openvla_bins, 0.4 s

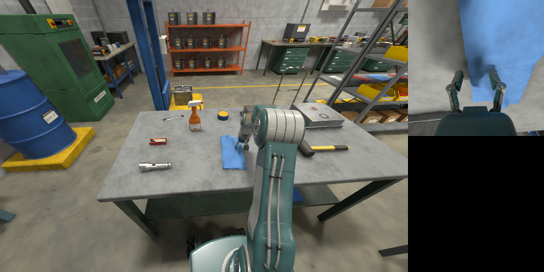R 222 74 824, -2 74 67, -100 -5 3, 46. Base. Head -8 42. Camera 630, 0 -74 -67

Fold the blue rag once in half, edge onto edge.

121 129 129 128 128 128 104 128 128 128 128 128
